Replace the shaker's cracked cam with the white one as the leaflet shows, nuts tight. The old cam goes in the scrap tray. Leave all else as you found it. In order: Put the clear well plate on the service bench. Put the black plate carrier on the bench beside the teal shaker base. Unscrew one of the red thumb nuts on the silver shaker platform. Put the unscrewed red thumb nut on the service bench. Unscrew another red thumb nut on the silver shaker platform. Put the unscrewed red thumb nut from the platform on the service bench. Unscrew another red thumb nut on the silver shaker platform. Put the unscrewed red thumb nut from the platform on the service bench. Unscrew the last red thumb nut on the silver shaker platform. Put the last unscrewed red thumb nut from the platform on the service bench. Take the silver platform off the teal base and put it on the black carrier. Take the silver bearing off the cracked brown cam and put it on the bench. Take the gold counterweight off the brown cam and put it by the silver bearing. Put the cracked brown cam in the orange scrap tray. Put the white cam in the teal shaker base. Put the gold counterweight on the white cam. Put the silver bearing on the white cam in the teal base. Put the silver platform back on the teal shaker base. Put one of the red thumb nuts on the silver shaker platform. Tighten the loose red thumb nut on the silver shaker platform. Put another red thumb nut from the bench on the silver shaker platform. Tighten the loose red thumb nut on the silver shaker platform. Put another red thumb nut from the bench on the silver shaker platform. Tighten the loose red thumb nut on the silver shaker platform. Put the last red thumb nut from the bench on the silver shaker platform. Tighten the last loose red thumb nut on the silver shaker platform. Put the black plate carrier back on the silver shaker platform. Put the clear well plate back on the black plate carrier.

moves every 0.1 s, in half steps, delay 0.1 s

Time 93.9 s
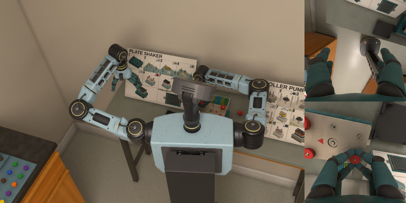C548 R520877581500600500402500521000t519492632i519507632m481507631r481493632e582817535 L427819564499600500599501488111t519566631i519434631m481434631r481566631e383800512

R503500496500426500500t500531479i500460465m500461467r500540465
R503498496500392500500t500530478i500459462m500461465r500541463
R501498497500368500500t499532475i500456456m500459459r500543458
R501496497500358500500t499533473i500455450m500458454r500543453
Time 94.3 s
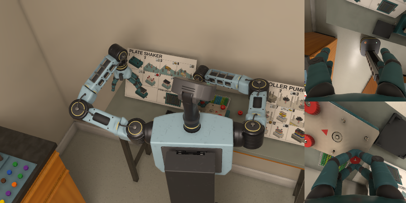C548 R520878581500600500403500475000t520498629i519504631m481503629r481497630e582817535 L427819564499600500599501488111t519566631i519434631m481434631r481566631e383800512

R501498497501354502500t499533471i500454446m500457451r500544449
R501498497501354502500
R501498497501354502500
R501498497502354499500
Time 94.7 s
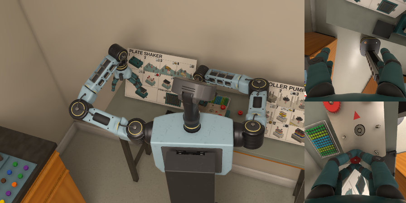C548 R520878580499600499454499411000t519499629i519505631m481503629r481496630e582816535 L427819564499600500599501488111t519566631i519434631m481434631r481566631e383800512

R501498497502354499500r500545448
R503498496502354499500t499532472
R503498496500354500500i500452445m500459453
R504498498500354500500
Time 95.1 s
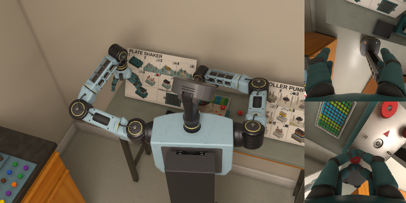C548 R520877579500600500538500407000t519499628i519506632m481501628r481496631e582815535 L427819564499600500599501488111t519566631i519434631m481434631r481566631e383800512

R502498499500356500500
R502498499500356500500
R503498496500354500500r500546446
R504498498500354500500
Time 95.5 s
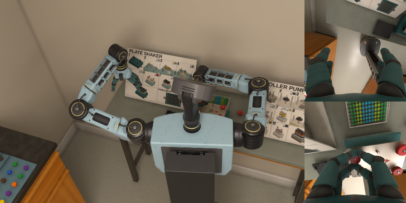C548 R521877579501600499590499457000t519499628i519507632m481501628r481495631e582815535 L427819564499600500599501488111t519566631i519434631m481434631r481566631e383800512

R504498498501354502500
R501498497500354500500
R501498497500354500500
R501500497500354500500
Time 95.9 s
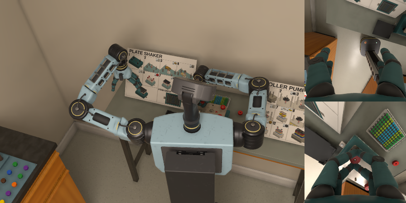C548 R522877580501600500587499550000t519499628i519507632m481501628r481494632e582814535 L427819564499600500599501488111t519566631i519434631m481434631r481566631e383800512

R501500497498354501500
R501498497498354501500
R501498497500354500500r500548445
R501498497500356500500
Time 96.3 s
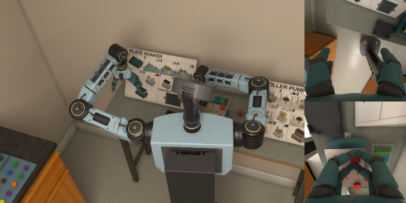C548 R522877580501600500529500596000t519499628i519507632m481501628r481493632e582814535 L427819564499600500599501488111t519566631i519434631m481434631r481566631e383800512

R501500497500356500500
R501500497500362500500
R501500497500402500500
R501498497500446500500
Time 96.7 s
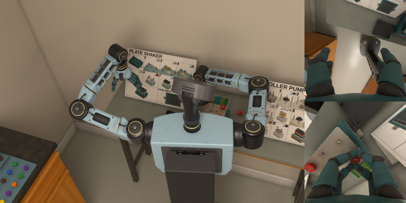C548 R521877581500600501448500586000t519499628i519507632m481501628r481493632e582814535 L427819564499600500599501488111t519566631i519434631m481434631r481566631e383800512

hold
Rt499531475i500452448m500461458r500547449
Rt499527480i500456457m500465466r500544458
Rt499524484i500459465m500468473r500541465
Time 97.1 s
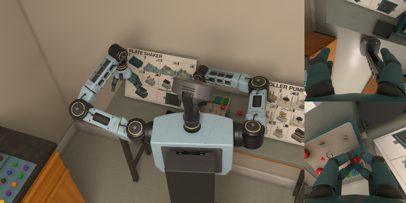C548 R521877581500600501430500571000t519499628i519507632m481501628r481493632e582814535 L427819564499600500599501488111t519566631i519434631m481434631r481566631e383800512

R501500497500504500500t499521486i500462469m500471476r500538469
R503500496500506500500t499509494i500477484m500485490r500523484
R503500496500518500500t499492502i500499497m500505501r500502497
R501500497500534500500t499486503i500507499m500512503r500494499
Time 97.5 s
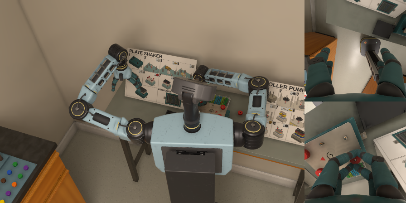C548 R521877581500600500431500572000t519501627i519506632m481501628r481493632e582814535 L427819564499600500599501488111t519566631i519434631m481434631r481566631e383800512

R502500499500564500500i500506500
R502498499500598500500t500490503i500509502m500510503e496496502
R501498497501624502500t500496501i500505501
R501498497501638502500i500502500m500502500
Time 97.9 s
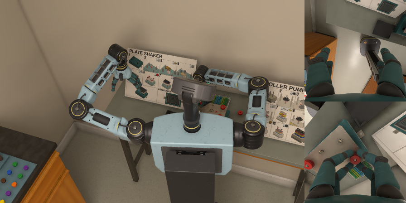C548 R521878581501600500457500590009t518487631i519512631m481512631r481488631e582814535 L427819564499600500599501488111t519566631i519434631m481434631r481566631e383800512

R503500496500644500500t500501500
R503500496500644500500t500501500
R503498496500644500500
R501498497500644500500
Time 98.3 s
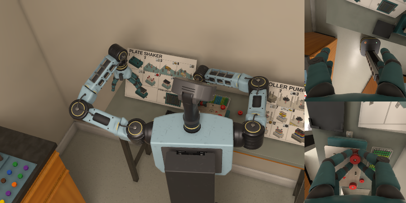C548 R521878580501600500547500588012t518486631i519514631m481514631r481487631e582814535 L427819564499600500599501488111t519566631i519434631m481434631r481566631e383800512

R501498497500644500500
R502498499500644500500
R504498498502644499500
R504498498502646499500
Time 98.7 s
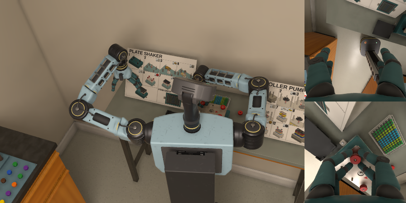C548 R521877580500600499594500534012t518487631i519514631m481514631r481487631e582814535 L427819564499600500599501488111t519566631i519434631m481434631r481566631e383800512

R503500496500646500500
R501500497500644500500
R501500497500644500500
R501498497500644500500
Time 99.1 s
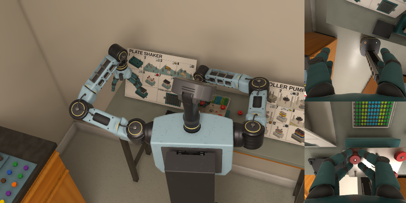C548 R521877579500600499587500451012t518487631i519514631m481514631r481487631e582815535 L427819564499600500599501488111t519566631i519434631m481434631r481566631e383800512

R501498497500644500500
R503498496500644500500
R503500496500644500500e495496503
R503500496500644500500
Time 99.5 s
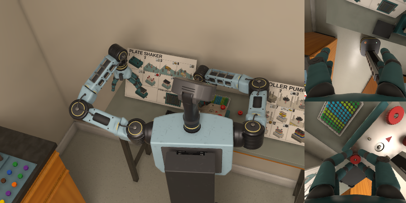C548 R520877579500600500521500402012t518487631i519514631m481514631r481487631e582816535 L427819564499600500599501488111t519566631i519434631m481434631r481566631e383800512

R501500497500644500500
R501500497500644500500
R501498497500644500500
R501498497500644500500
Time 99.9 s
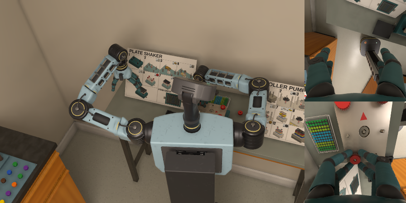C548 R520878580500600500441500419012t518487631i519514631m481514631r481487631e582815535 L427819564499600500599501488111t519566631i519434631m481434631r481566631e383800512

R501498497500644500500
R501500497500644500500
R504500498500620500500
R504498498501574502500
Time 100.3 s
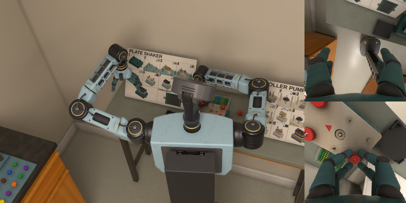C548 R520877581500600500400500491012t518487631i519514631m481514631r481487631e582816535 L427819564499600500599501488111t519566631i519434631m481434631r481566631e383800512

R504498498501532502500
hold
R501500497500502500500
hold
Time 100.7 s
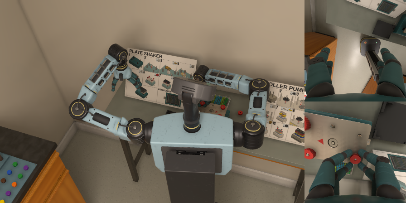C548 R520877581500600501403499523012t518487631i519514631m481514631r481487631e582817535 L427819564499600500599501488111t519566631i519434631m481434631r481566631e383800512

hold
Rt500505500i500495500m500496500r500505500
R501498497500498500500
Rt500505500m500496500
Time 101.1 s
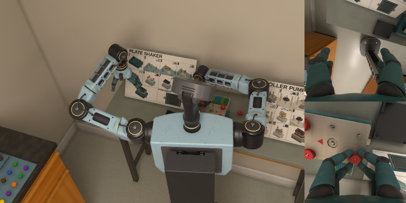C548 R520878581500600500403500524010t518487631i519513631m481513631r481487631e582817535 L427819564499600500599501488111t519566631i519434631m481434631r481566631e383800512

R501498497500498500500t500505500i500495500m500496500r500505500
R501500497500496500500t500501500i500495500m500496500r500505500
R501500497500492500500i500495500m500496500
R501500497500480500500m500495500
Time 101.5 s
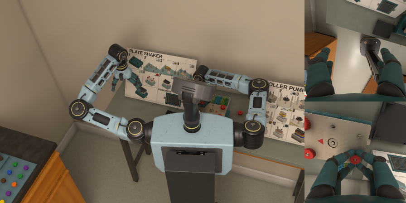C548 R520877581500600500403500522000t519492632i519508631m481509631r481493631e582817535 L427819564499600500599501488111t519566631i519434631m481434631r481566631e383800512

R501500497500462500500t500517492i500479487m500479488r500522487
R503498496500426500500t500528482i500464471m500465472r500537470
R503498496501392502500t500529480i500462466m500462467r500540465
R503498496501368502500t500529479i500461464m500462466r500541463
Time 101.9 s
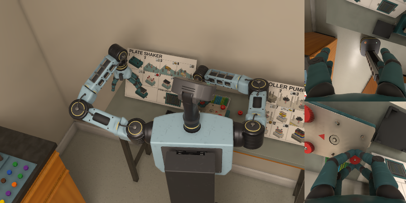C548 R520878581500600500400500494000t519495630i519504630m481504629r481496630e582817535 L427819564499600500599501488111t519566631i519434631m481434631r481566631e383800512

R503496496500358500500t500529478i500460460m500461462r500541459
R501496497500354500500t499532474i500457453m500459455r500544452
R501496497500354500500t499533472i500456449m500458452r500545448
R501498497500354500500
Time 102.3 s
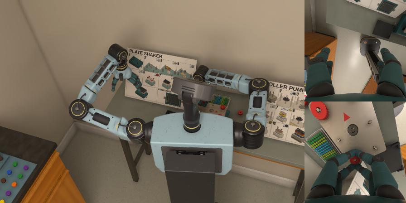C548 R520878580500600500429499430000t519497629i519504630m481503629r481496630e582816535 L427819564499600500599501488111t519566631i519434631m481434631r481566631e383800512

R501498497500354500500
R501498497502354499500
R501496497501354502500m500459454
R501496497501354502500t500530475m500461456
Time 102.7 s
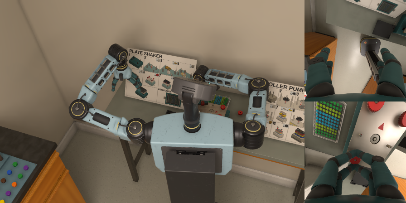C548 R520878579500600499506499400000t519500627i519504630m481500627r481496631e582815535 L427819564499600500599501488111t519566631i519434631m481434631r481566631e383800512

R501496497500354500500i500455448
R501498497500356500500r500546446
R501498497500356500500i500454447
R501498497501354502500t499529476
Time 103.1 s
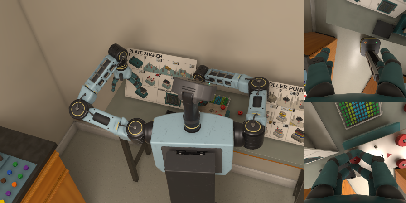C548 R521877579500600499579499439000t519500627i519505631m481500627r481495631e582815535 L427819564499600500599501488111t519566631i519434631m481434631r481566631e383800512

R501498497501354502500
R501498497500354500500
R501498497500354500500i500453446r500547445
R501498497500354500500
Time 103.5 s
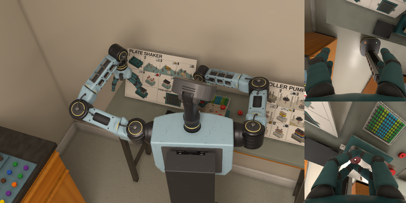C548 R521877580501600500595499530000t519500627i519506632m481500627r481494632e582814535 L427819564499600500599501488111t519566631i519434631m481434631r481566631e383800512

R501498497500354500500m500461457
R501498497500354500500
R501498497500354500500i500452445
R501498497500356500500r500548444
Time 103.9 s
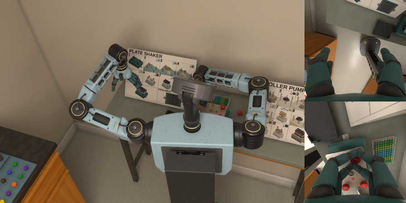C548 R521877580501600500549499587000t519500627i519507632m481500627r481493632e582814535 L427819564499600500599501488111t519566631i519434631m481434631r481566631e383800512

R501500497498356501500
R501500497498354501500
R501500497500362500500
R501500497500402500500
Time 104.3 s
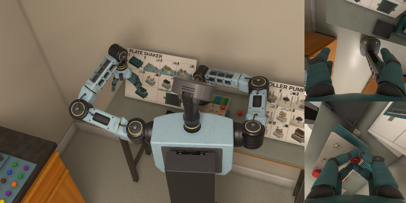C548 R521877581500600500457500590000t519500627i519507632m481499627r481493632e582814535 L427819564499600500599501488111t519566631i519434631m481434631r481566631e383800512

R501500497500448500500
hold
hold
hold
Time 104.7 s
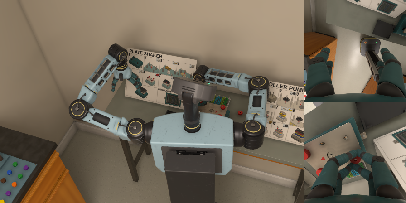C548 R521877581500600500430500572000t519500627i519507632m481499627r481493632e582813535 L427819564499600500599501488111t519566631i519434631m481434631r481566631e383800512

hold
R501500497500504500500t499526480i500454452m500464463r500546451
R501500497500510500500t499512492i500469476m500479484r500532475
R501500497500526500500t500494502i500495495m500504501r500505495
R501500497500546500500t500487504i500506499m500514504r500494499
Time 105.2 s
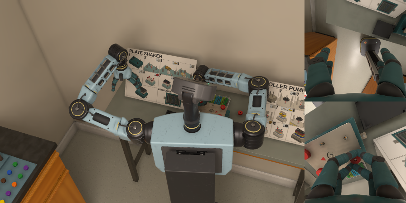C548 R521877581500600500432500573000t519500627i519507632m481500626r481493632e582813535 L427819564499600500599501488111t519566631i519434631m481434631r481566631e383800512

R501498497501582502500
R501498497501612502500t500489504i500510502m500512505
R501498497500634500500t500496501i500505501m500508503e496496502
R504500498500642500500m500503501
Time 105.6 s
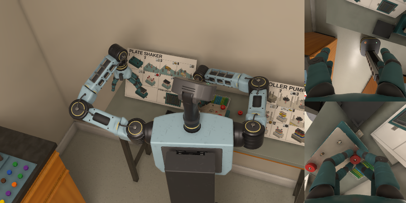C548 R521877581500600500475500597011t519486631i519513631m481512631r481487631e582814535 L427819564499600500599501488111t519566631i519434631m481434631r481566631e383800512

R504500498500644500500
R503500496500644500500
R503498496500644500500m500499500
R501498497502644499500
